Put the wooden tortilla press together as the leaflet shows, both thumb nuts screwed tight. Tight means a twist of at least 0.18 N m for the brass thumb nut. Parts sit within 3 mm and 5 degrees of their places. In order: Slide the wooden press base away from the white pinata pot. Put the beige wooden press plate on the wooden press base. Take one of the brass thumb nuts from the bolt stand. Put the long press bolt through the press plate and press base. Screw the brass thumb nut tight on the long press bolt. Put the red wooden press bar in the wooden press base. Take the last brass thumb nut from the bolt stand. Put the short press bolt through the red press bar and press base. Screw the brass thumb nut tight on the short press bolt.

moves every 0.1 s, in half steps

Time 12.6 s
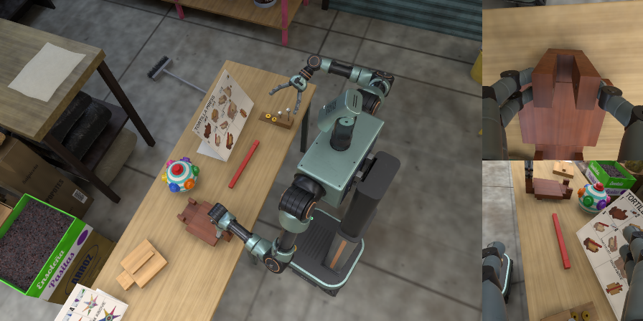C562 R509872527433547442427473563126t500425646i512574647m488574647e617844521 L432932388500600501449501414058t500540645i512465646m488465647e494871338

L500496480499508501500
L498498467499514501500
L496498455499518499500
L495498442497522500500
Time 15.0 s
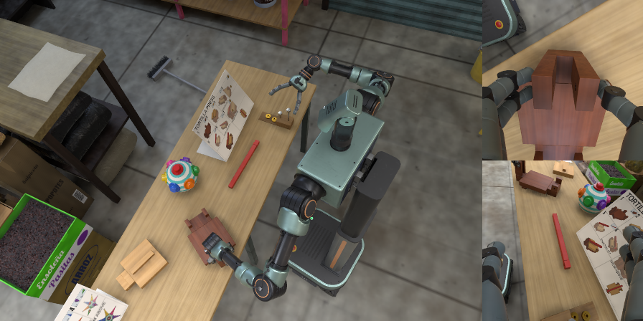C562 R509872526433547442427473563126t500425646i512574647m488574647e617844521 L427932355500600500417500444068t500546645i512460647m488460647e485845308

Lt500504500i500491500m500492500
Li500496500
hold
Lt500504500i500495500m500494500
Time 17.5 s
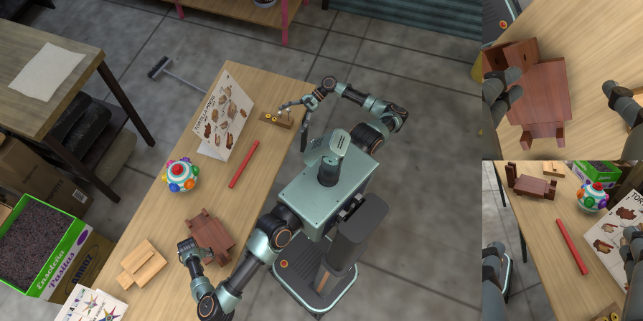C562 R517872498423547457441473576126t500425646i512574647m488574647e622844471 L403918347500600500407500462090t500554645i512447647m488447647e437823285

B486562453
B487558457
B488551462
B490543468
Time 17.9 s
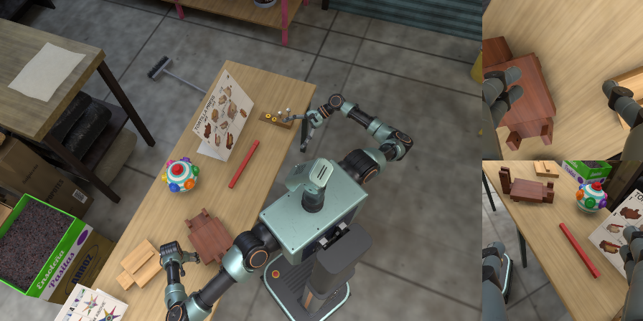C562 R519872481418547466451473583126t500425646i512574647m488574647e620844439 L387918344500600500404500473090t500554645i512447647m488447647e412823279

B493532476
B495522483
B497509492
B497509493
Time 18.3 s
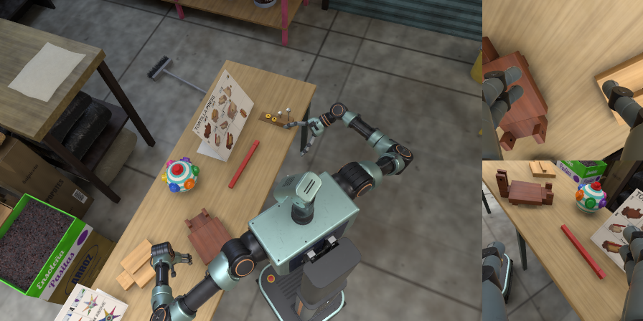C562 R519872472416547472456473586126t500425646i512574647m488574647e617844427 L379918344500600500402500480090t500554645i512447647m488447647e402823277

B496521486
B493538475
B491548468
B491551466
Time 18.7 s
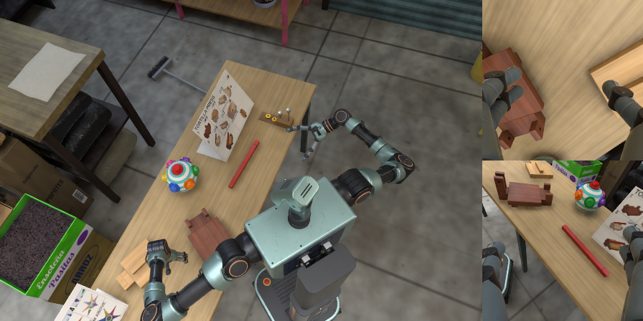C562 R520873465414546477462474589126t500425646i512574647m488574647e613844411 L371917346499600500401499486090t500554645i512447647m488447647e388823276

B492545471
B494532479
B497515489
hold
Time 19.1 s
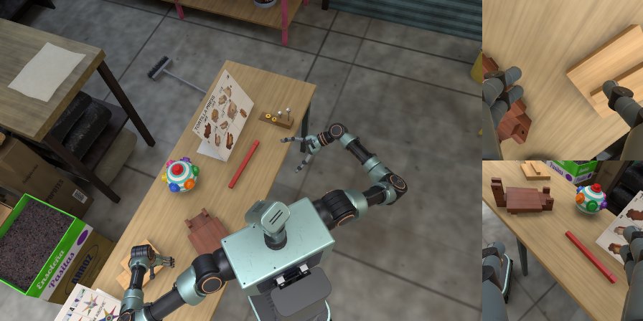C562 R513871452414547483467473591126t500425646i512574647m488574647e606844396 L358919343501600501400501492090t500554645i512447647m488447647e374823275

hold
hold
L496502493500500500500
hold
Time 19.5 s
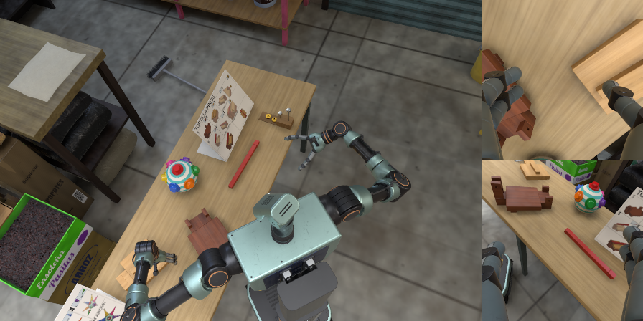C562 R517872455413546483468473591126t500425646i512574647m488574647e607844396 L361917346500600500400500492090t500554645i512447647m488447647e374823276

hold
hold
hold
L504496501
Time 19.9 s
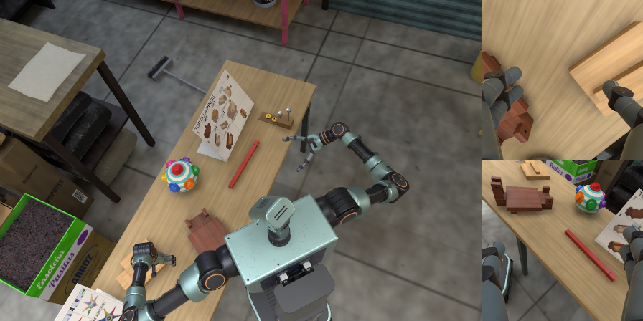C562 R515872454413547483467473591126t500425646i512574647m488574647e607844396 L360918345500600500400500492090t500554645i512447647m488447647e374824275

hold
L494502497500488500500t500498500i500502500m500502500
L482508499500466500500
L467516502500446500500t500495500i500504500m500504500
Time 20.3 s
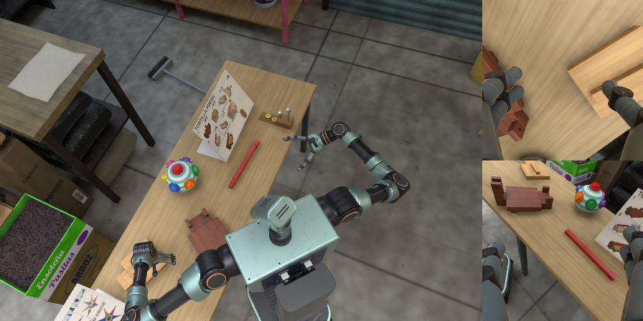C562 R516872454413547483467473591126t500425646i512574647m488574647e607844396 L359919345500600500402500482087t500553645i512448647m488448647e376827275

L460518503500432500500i500504500m500504500
L458520506500426500500i500504500m500504500
L458520506499426501500t500498500i500505500m500504500
L459520505500426503500t500498500i500505500m500504500
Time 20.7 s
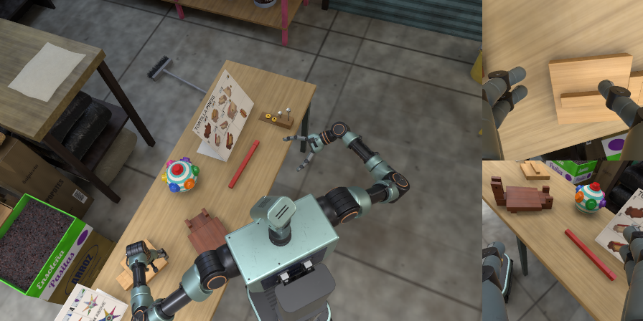C562 R515872454413547483467473591126t500425646i512574647m488574647e607844396 L351922347501600500419500441080t500549645i512452647m488452647e380838278

L458520503500426503500t500498500i500505500m500504500
L458520501500426500500t500491500i500505500m500505500
L459518502500426500500i500505500m500505500
L458518503499428501500t500492500i500505500m500505500
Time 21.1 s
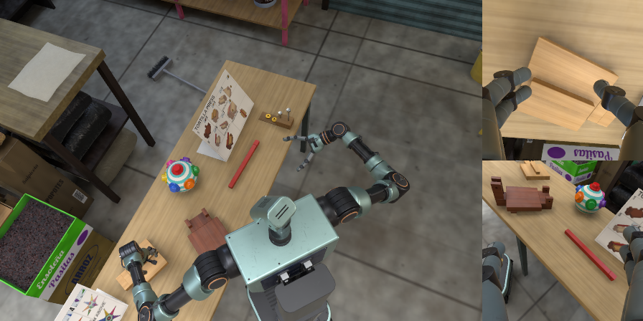C562 R515872454413547483467473591126t500425646i512574647m488574647e607844396 L341928348501600499469500405067t500542645i512459647m488457647e382846285

L459520505500428503500i500504500m500505500
L456520505500426503500t500499500i500501500m500502500
L456520505499424501500t500493499i500506499m500506499
L456520505500424500500t500498500i500502500m500502500
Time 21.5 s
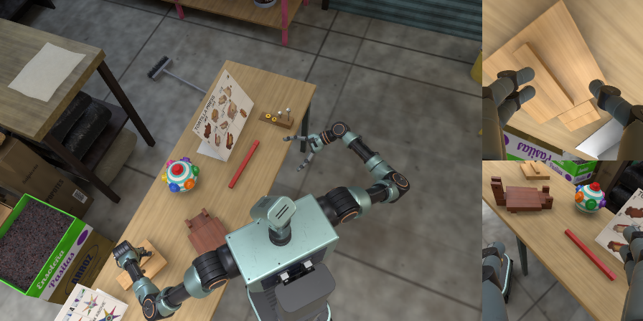C562 R515872454413547483467473591126t500425646i512574647m488574647e607844396 L331932349501600499522499402059t500538645i512462647m488462647e383851294

L459520505500426503500t500501500i500501500
L462518505500432503500
L469514503500444503500t500502500
L480508500500462500500
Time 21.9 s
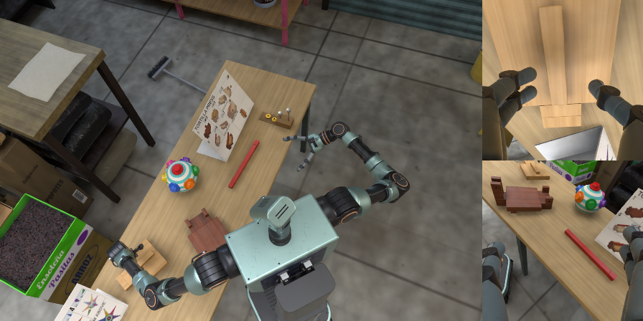C562 R515872454413547483467473591126t500425646i512574647m488574647e607843396 L323936351501600499565499424058t500538645i512464647m488463647e382853304

L493504499
hold
L500498497500500503500
hold
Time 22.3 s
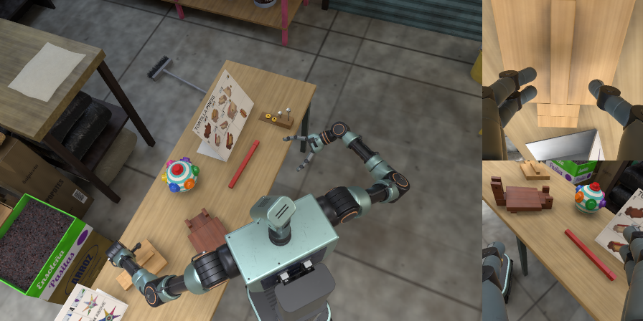C562 R515872454413547483467473591126t500425646i512574647m488574647e607843396 L322937351501600499571499429058t500538645i512464647m488463647e382853305

L501496499
hold
hold
L497522503
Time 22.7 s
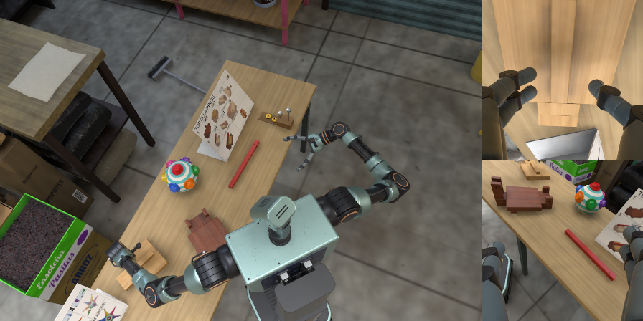C562 R515872454413547483467473591126t500425646i512574647m488574647e607843396 L322937351500600499571499430058t500538645i512464647m488463647e382853305

L494544506
L499552507501502499500
L500542503
L501524499
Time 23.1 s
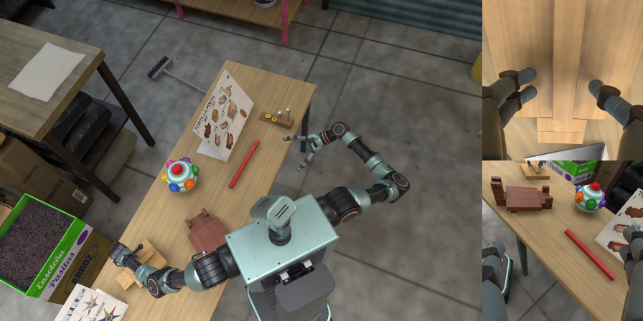C562 R515872454413547483467473591126t500425646i512574647m488574647e607844396 L321947352501600500570499429058t500538645i512464647m488463647e383855315

hold
L503498497
L503498497t500496500i500504500m500504500
Lt500488500i500512500m500512500
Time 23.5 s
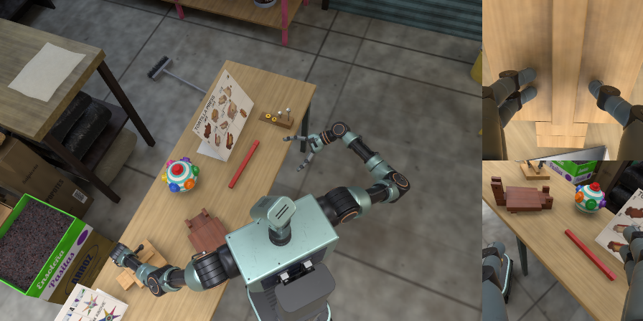C562 R516872454413547483467473591126t500425646i512574647m488574647e607843396 L321948352501600500570499429057t500537645i512464647m488463647e383855315

Li500512500m500512500
Lt500488500i500512500m500512500
Lt500488500i500512500m500513500
Li500508500m500509500
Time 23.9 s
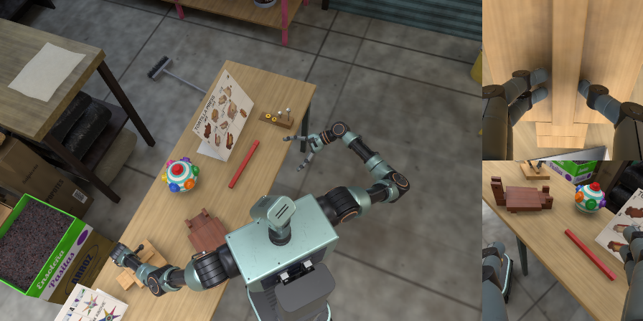C562 R515872454413547483467473591126t500425646i512574647m488574647e607843396 L321948352501600500570499429029t500524646i512478647m488478647e383855315

Lt500494498i500504498m500505498
Lt500484493i500510495m500510495
Lt500474486i500519491m500518491
Lt500473486i500520492m500519492
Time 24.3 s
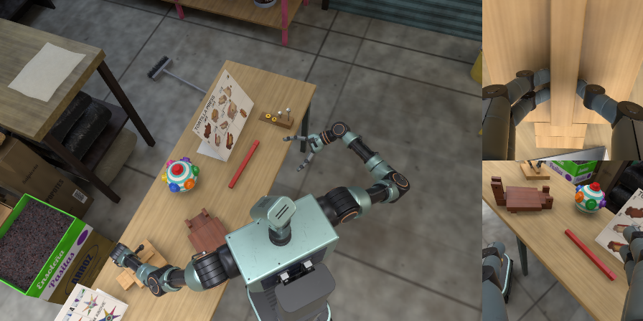C562 R515872454413547483467473591126t500425646i512574647m488574647e607844396 L321948352501600500570499429022t500521645i512481646m488481646e383855316

Lt500471486i500522491m500522491
Lt500472486
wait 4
L500492497
hold
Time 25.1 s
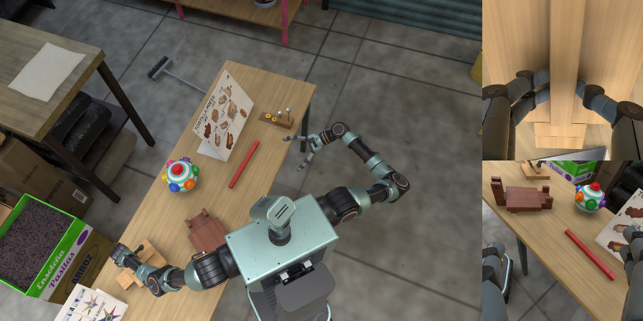C562 R515872454413547483467473591126t500425646i512574647m488574647e607843396 L321948352501600500570499429022t500520644i512481646m488481646e383855315

hold
hold
L503492500
L503490500
L503480500
